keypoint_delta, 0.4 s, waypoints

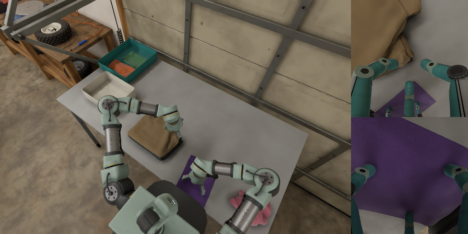R 112 1124 322, 0 100 0, -59 0 -81, 126, tips 0 -71 146, 61 36 146, -62 35 147. L 2 997 580, 12 98 17, 57 -21 79, 44, tips 0 30 147, 26 -15 147, -26 -15 146. Base. Camera 1959, 0 83 56, 100 0 0

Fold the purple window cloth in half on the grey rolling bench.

R497502497499500495506500501t500501500i500500501m503502500 L500500500498501496503499504t500501500i500499500m500500500 B500500500
